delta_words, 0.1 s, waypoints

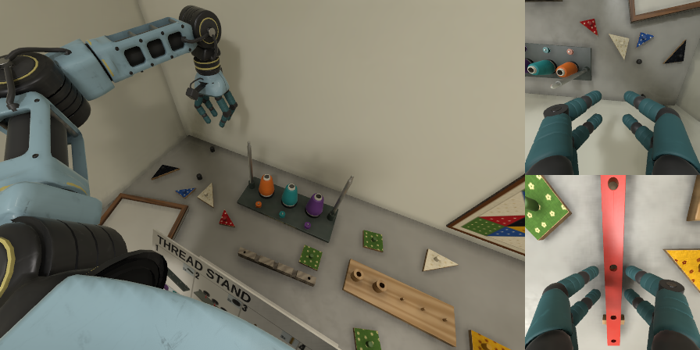R 472 606 -126, 0 100 -1, 47 1 88, 35, tips 18 -26 131, 19 25 131, -19 25 131, -19 -25 131. L -130 353 512, 0 100 0, -92 0 38, 29, tips 19 23 131, 19 -22 131, -19 -22 131, -19 22 131. Base. Head 28 50. Camera 629, 0 77 64, 100 0 0

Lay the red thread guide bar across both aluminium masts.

R right 2 down 2 away 2 tipaway 0 close 15t500508498i500489497m500490498r500510498 L left 1 away 1 open 1i500499500m500500500r500500500 B500500500 E499500
